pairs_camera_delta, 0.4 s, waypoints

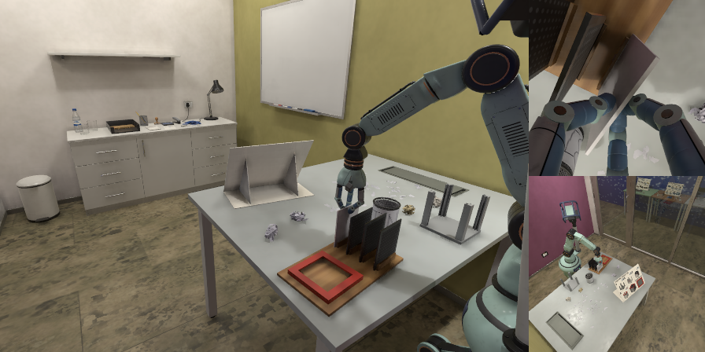R 282 111 991, -1 93 36, -63 -28 72, 0, tips 0 -9 146, 4 4 145, -6 4 145. Base. Camera 594, 1 -93 -36

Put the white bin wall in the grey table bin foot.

position x=+5 y=-136 z=-52 rotation rx=+0.0 ry=+0.0 rz=+0.1 grip=+41 thumb thumb_x=+0 thumb_y=+31 thumb_z=-23 index index_x=-33 index_y=-21 index_z=-36 middle middle_x=+34 middle_y=-20 middle_z=-35 | base forward=+0 left=+0 turn_left=+0.0
